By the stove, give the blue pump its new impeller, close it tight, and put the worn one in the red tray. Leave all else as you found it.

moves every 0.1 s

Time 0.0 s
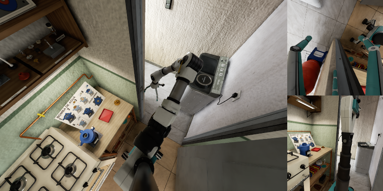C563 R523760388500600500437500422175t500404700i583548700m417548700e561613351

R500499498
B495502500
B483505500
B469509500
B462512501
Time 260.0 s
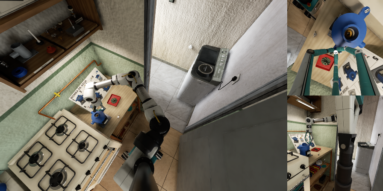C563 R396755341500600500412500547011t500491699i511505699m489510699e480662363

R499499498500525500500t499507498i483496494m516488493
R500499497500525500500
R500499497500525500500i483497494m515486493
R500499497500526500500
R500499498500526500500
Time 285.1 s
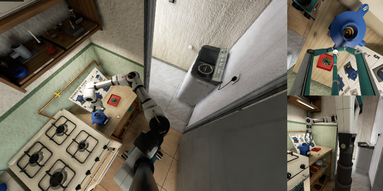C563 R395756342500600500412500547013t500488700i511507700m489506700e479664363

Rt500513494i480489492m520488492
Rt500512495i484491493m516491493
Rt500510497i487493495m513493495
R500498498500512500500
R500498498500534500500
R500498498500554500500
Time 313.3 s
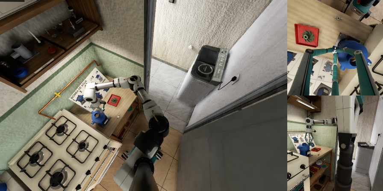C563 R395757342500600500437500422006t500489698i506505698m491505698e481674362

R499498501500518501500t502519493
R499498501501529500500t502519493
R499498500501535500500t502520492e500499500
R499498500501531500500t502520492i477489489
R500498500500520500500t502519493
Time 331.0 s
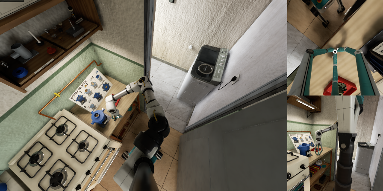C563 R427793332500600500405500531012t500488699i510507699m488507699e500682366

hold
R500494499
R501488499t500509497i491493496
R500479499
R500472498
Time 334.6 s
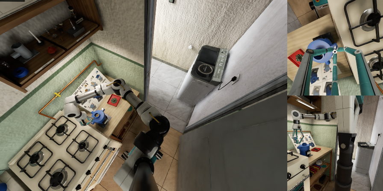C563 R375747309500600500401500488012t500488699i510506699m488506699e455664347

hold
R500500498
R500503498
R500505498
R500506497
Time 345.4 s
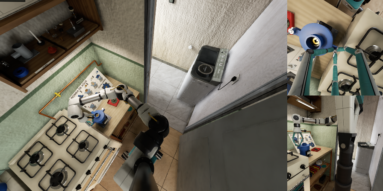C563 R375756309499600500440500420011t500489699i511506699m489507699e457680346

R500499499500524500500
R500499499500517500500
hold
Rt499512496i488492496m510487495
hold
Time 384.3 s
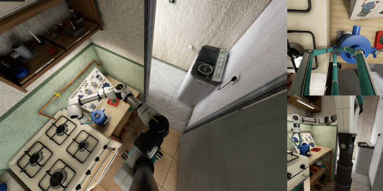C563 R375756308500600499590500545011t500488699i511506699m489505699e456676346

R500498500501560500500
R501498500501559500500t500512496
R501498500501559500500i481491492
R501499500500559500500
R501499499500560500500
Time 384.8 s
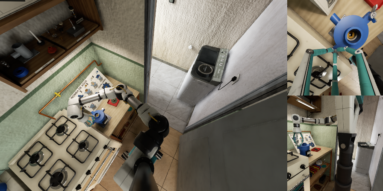C563 R375756309500600500593500462011t500489699i511507699m489505699e457679345

R501498499500560500500
R501498499500560500500
R501498499500560500500t500509497i483493494m516493494
R501498499500550500500t500508497i485494494m515494494
R501498499500531500500t500507498i486494495m514494495
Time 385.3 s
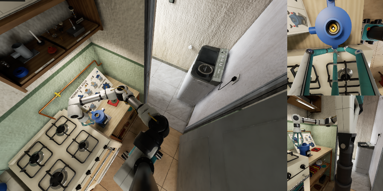C563 R375756309499600499534500406011t500489699i511507699m490506699e458681345

Rt500508497i485494494
Rt500509497i482493493m515491494
Rt500511496i480492492m517490492
Rm518490492
R501498498500502500500
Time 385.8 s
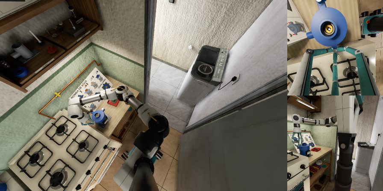C563 R375756309499600499522500402011t500489698i511507699m490506699e458682345

R501498498500511500500
R501498499500522500500
R501498499500530499500
R502498498501534499500
R501498498501535500500
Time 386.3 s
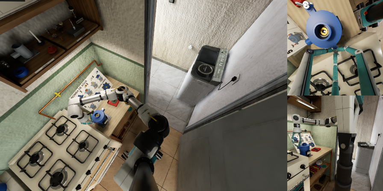C563 R375756309500600499493499400011t500489698i511506700m490507699e458683344

R501498498500534500500i479493492
R502498498500524500500
R502498498500514500500
Ri477495492m516489493
hold
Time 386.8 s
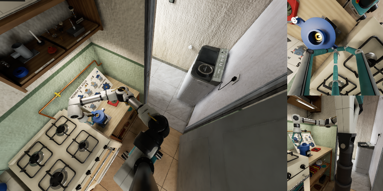C563 R375756309499600500462500408011t500489698i512506700m491507699e458684344

hold
hold
R502498498500508500500
R502498498500516500500
R501498498500523500500i476496491m516488493
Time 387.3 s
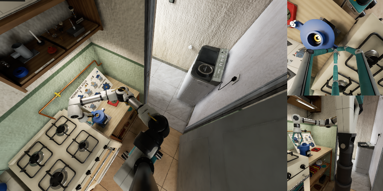C563 R375756309499600500452500412011t500490698i513506700m491507699e458684344

R501498498500526500500
R501498497500527500500
R501498497500527500500
R502498497500527499500t500510497m513487494
R503498497500525499500t500511496i481488492m510488494
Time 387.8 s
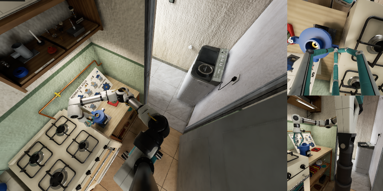C563 R375756309499600500423500436010t500489699i509512699m494507699e459686343

R503498496500518500500
R503498496500510500500i482487491
hold
Ri481487491m508488495
hold
Ri482486491
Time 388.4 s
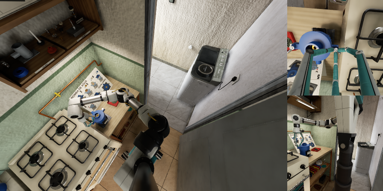C563 R376756309499600501416500446010t500489699i510511699m494506698e459687343

R503498496500496500500
R503498496500488500500i482484491
R503498496500486499500
R503498496500489499500i484483492
hold
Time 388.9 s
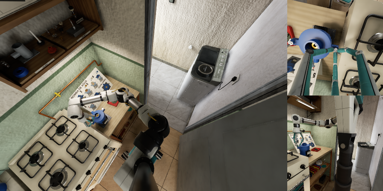C563 R376756309499600501423500436010t500488699i508510699m493505698e459686343

Rt500512496i486482492m510491495
hold
Ri487481492
Rt500509497i489488495m508494497
Rt500503499i497495498m503498499
Rt500499500i501500500m499500500
Rt500498500i501500500m499500500
Rt500497500i501500500m498500500
Rt500496500i502500499m498501499
Rt500492501i506501500m494503500
Rt500487501i510501500m491505500
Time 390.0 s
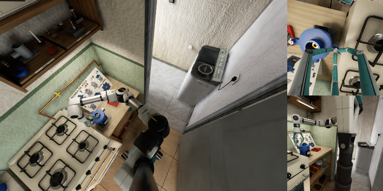C563 R376756309499600501424500435017t500486698i512513699m489507698e459686343

Rt500486502i508500501m492504501
Rt500488501i504499500
hold
R500494498500498500500t500503500
R499488499500496500500t500506500
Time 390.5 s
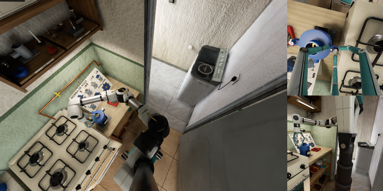C563 R376755309500600500424500435036t500472700i519512699m481511699e458686343

R499482499500494500500m499500500
R500481498500491500500
R500486498500478500500t500503499
R500492499500462500500
R500497499500450500500t500501500
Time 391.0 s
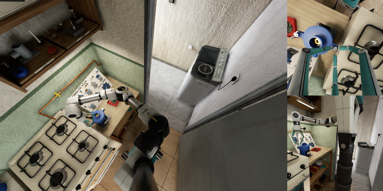C563 R375750309500600500441500419032t500478699i519512699m480511699e457682344

R500498499500445500500t500499500
R501499499500444500500
R501499499500443500500
R500499499500443500500
R500499498500445500500
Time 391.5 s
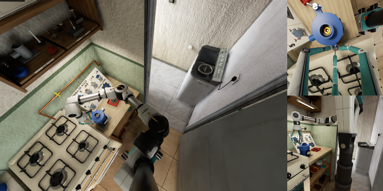C563 R375750309500600500517500402033t500477699i519512699m480511699e457679345

R500499498500457500500
R500500498500472500500
R500504499500486500500
R500510499
R500515499
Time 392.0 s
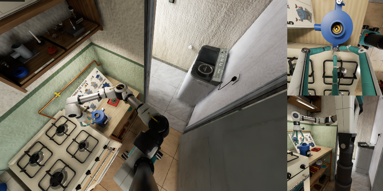C563 R375751309500600499555499417033t500477699i519512699m480511699e456678345

R500516499
R501511499
hold
hold
hold
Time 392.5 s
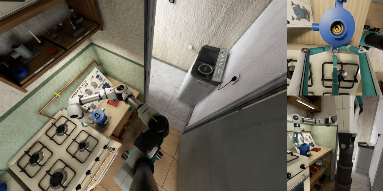C563 R375755309500600499555499417033t500477699i519512699m480511699e457680345

Rt500502500i499499500m502499500
Rt500504500i497497500m504498500
Rm504498500
Rt500504500i497498500m504498500
Rt500504500i497498500m504498500
Rt500504500i497498500m504498500
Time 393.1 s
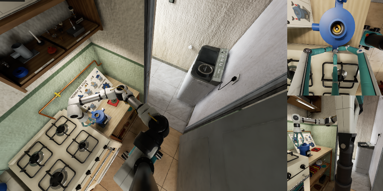C563 R375755309500600499555499417022t500483699i516509699m485509699e457680345

Rt500504500i497498500m504497500
Rt500504500i501500500m504497500
R500500499t500504500i501501500m505497499
Rt500504500m500499499
R500500499t500503498i494497498m506495497
Rt500509496i486491495m515490494
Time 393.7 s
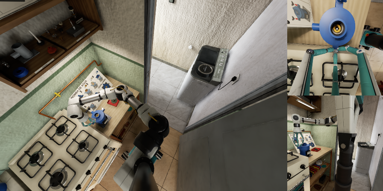C563 R375755309500600499555499417016t500488699i514509699m488508700e457680345

Rt500515494i479487492m523485490
Rt500516494m523485489
Rt500510496i490493496m516489493
Rt500512496i488492495m518488492
Rt500513496i486490494m520486491
Rt500515495i483488493m522485490
hold
Rt500514495
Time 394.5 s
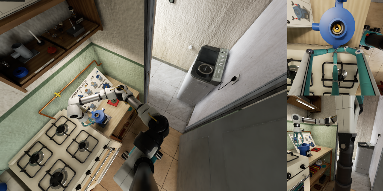C563 R375755309500600499555499417007t500493696i509506698m490506699e457680345

Rt500510497i484490493m520488491
R500502500500505500500
R500502500501514500500t500511496i484490493m517489492
R500502500501523500500
R500502500501528500500e502509498
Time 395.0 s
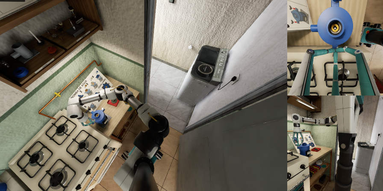C563 R375755309500600500545500411004t500493697i509505698m495506697e457680345

R501502500500530500500
R501502500500531500500
R501502499500531500500
R501502499500531500500
R502502499500526500500
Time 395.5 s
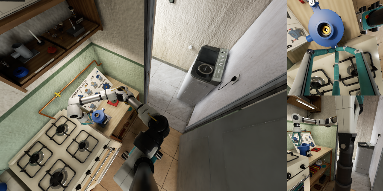C563 R375755309499600500504500400005t500493697i511502698m498509697e457683345

R502503499500517500500
hold
hold
hold
R502503499500501499500
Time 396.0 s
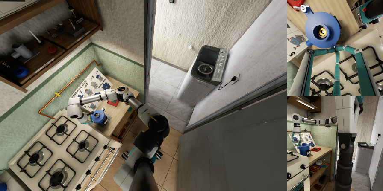C563 R375755309499600500490500401007t500493697i511501698m500511697e457684345

hold
hold
R502503499500489500500
R502502499500479500500
R502502499500480500500
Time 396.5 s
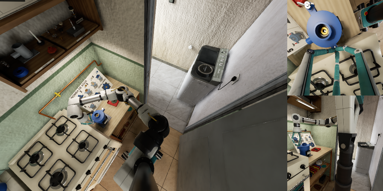C563 R375755309499600500503500400006t500493697i510502698m498510697e457683345

hold
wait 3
Ri483494492m515486492
Rt500505497i489497495m508490495
Rt500494501i501504500m494497500
Rt500486503i510509502m485503502
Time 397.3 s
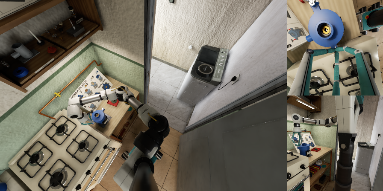C563 R375755309499600500509500400006t500492696i509503697m496509696e457683345

Rt500484504i512510503m483504503
R500502500t500482504i511508502m482503503
Rt500495500i503502500m486499502
R499499499500500500500t500501500m488497502
R499498499m488496502
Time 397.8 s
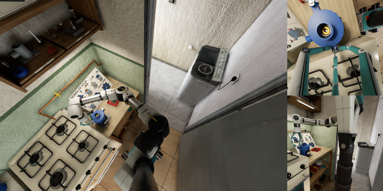C563 R375756309499600500510500400038t500476700i520512699m475513700e457683345

R499494499500502500500t500502500m495495500
R500488498500504500500m504499499
R500484498500505500500m507500499
R501483498500509500500m507501499
R501487498500525500500
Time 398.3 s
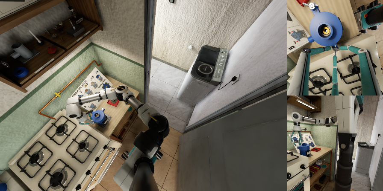C563 R375751309499600500502500400034t500477700i520512699m479512700e457681345

R501493498500541500500m503500500
R500497498500540500500m501500500
R500500498500529500500
R500505499
R501511499500506500500
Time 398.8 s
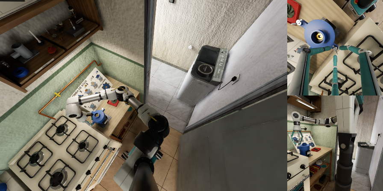C563 R375751309499600500460500408033t500477700i520512699m480512699e457683344

R501515499
R500516499
R500511499
hold
hold
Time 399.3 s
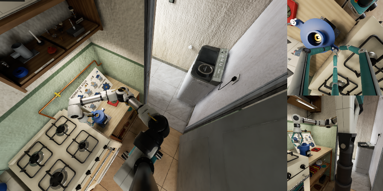C563 R375756309499600500460499409033t500477700i520512699m480512699e458685344

hold
Rt500504500i498499500m502498500
R500499498t500506500i496498500m504497500
Rt500506500i496498500
Rt500506500i496498500m504498500
Rt500506500i496498500m504498500
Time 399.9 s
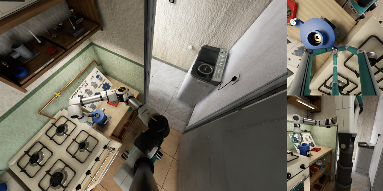C563 R375756309499600500460499409020t500486700i515509699m485508699e458685344

Rt500506500i496498500m504498500
Rt500501499i496498500m504498500
Rt500500499i496498500m505498500
Ri500499500m501500500
Rt500509498i494496498m507496497
Rt500515495i486492494m515492493
Rt500519493i480489491m521488490
Rt500515495i483490493m517490493
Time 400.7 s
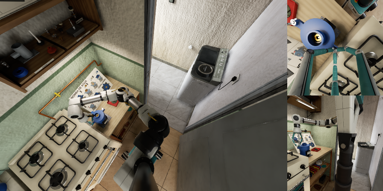C563 R375756309499600500460499409011t500489699i511507699m489505699e458685344

Rt500512496i487492494m514492494
Rt500513496i485490494m516492494
R500498498500505500500t500516494i482489492m520491492
R500498498500514500500t500512496i487492494m515494494
R500499498500523500500
R500499498500528500500t500513496i485491494m516492494
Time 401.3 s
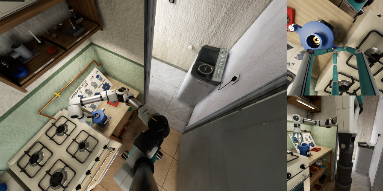C563 R375756309499600500445499417011t500489699i512506699m490506699e458686343

R500499498500529500500t500512496i485492494m514492494
R500498497500529500500t500514495i481492492m515490493
R501498497500529499500t500515494i478492491m516488492
R501498496500530499500t500516494i475493490m515486492
R502498496500525500500i474496491m513486493
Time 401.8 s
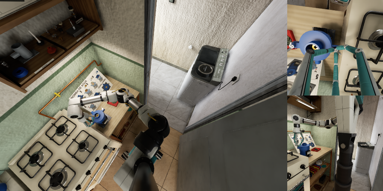C563 R375756309500600500416500446010t500491698i516502699m494507698e458687342

R502498495500516500500i473498491m511485494
Ri471499491
Rt501514495i470500490
hold
Rt501511496m512498496
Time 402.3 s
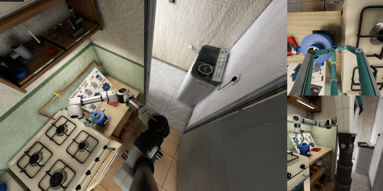C563 R376756309500600500411500454007t500494698i517504699m496495696e458688341

R499497493500499500500t501508497i477497493m506502499
R499497493500495500500t500502499i492499498m502500499
R499498493500490500500t500499500i501500500m499500500
R500498493500490500500t500499500
Rt500499500i501501500m498502500
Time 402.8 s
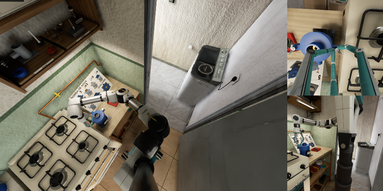C563 R375756309500600501415500447011t500491699i518504700m494494696e458687341

R501494494t500498500i501502500m498503500
R501489494t500499499i501502500
R502481494t500490500i505505500m491510502
R503473494t500485500i506507500m486514503
R504465494t500486500i503506500m489512503
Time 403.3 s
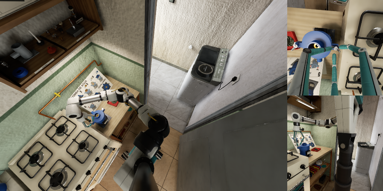C563 R376750308500600500416500445032t500477699i524511700m483507698e458685342

R507465495i498502500m496506502
R509466498t500496500i501502500m495504501
R514468498i503502500m494504500
R519468497500497500500t500494500i508505500m491506500
R523469495500494500500t500498500i502502500m497502500
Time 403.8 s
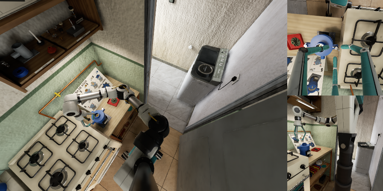C563 R380737308499600500417500444051t500468699i528516700m473515699e459680346

R525471494500492500500t500494500i505503499m494504500
R526474494500491499500t500497500i502501499m497502500
R526475494500491499500t500492500i507504500m492505500e512487514
R527477494500491499500t500498500i502502500m497501500e514480516
R529478494500491500500t500493500i506504500m494503500e516472519
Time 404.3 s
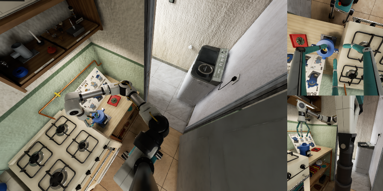C563 R391727306499600501425500434064t500462699i533519699m466519699e463675352

R531480493500491500500t500497500i503502500m498501500e517472518
R531482493500490499500t500492500i507504500m493504500e517473517
R529484493499490499500t500498500i503501500m497502500e516476514
R523488495499491499500t500493500i506503500m494504500
R518491496500491499500t500490500i509505500m491505500
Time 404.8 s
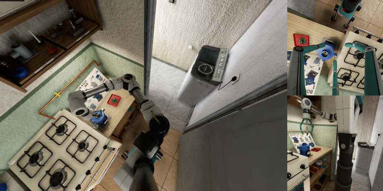C563 R402720304499600500434500424082t500452699i541523699m459524699e470664358

R511495497t500485500i513508500m487508500
Rt500484500i515509500m485509500
hold
hold
hold
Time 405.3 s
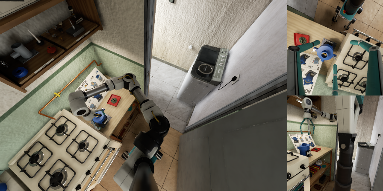C563 R404719304500600500438500422120t500434699i557533699m443533699e471663359

hold
hold
hold
hold
hold
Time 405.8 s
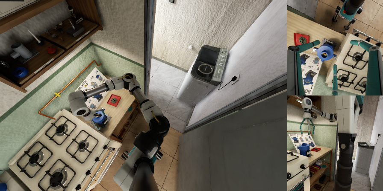C563 R404719304500600500438500422120t500434699i557533699m443533699e471663359

hold
hold
hold
hold
hold
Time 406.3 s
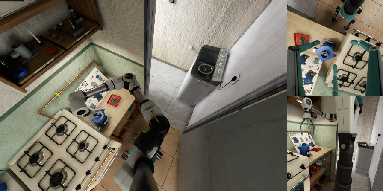C563 R404719304500600500438500422120t500434699i557533699m443533699e471663359

done
